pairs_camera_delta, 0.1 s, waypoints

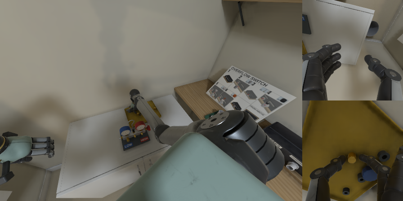R -121 116 909, 0 70 72, -88 -34 33, 27, tips 0 -23 145, 23 99 132, 0 21 147, -23 102 129. L -449 215 403, -9 56 82, -88 34 -33, 52, tips 0 36 145, 23 -34 147, 0 -34 147, -23 -34 147. Base. Head -40 46. Camera 758, 0 -70 -72

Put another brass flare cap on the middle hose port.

R: position x=+0 y=-1 z=-1 grip=-6 thumb thumb_x=+0 thumb_y=+4 thumb_z=-1 index index_x=+0 index_y=+2 index_z=-2 middle middle_x=+0 middle_y=-7 middle_z=-2 ring ring_x=+0 ring_y=-1 ring_z=+1 | L: position x=+0 y=+0 z=+0 rotation rx=+0.0 ry=+0.1 rz=-0.1 grip=+1 thumb thumb_x=+0 thumb_y=+0 thumb_z=+0 index index_x=+0 index_y=+0 index_z=+0 middle middle_x=+0 middle_y=+0 middle_z=+0 ring ring_x=+0 ring_y=+0 ring_z=+0 | base forward=+0 left=+0 turn_left=+0.0 | head pan=+0.1 tilt=+0.0
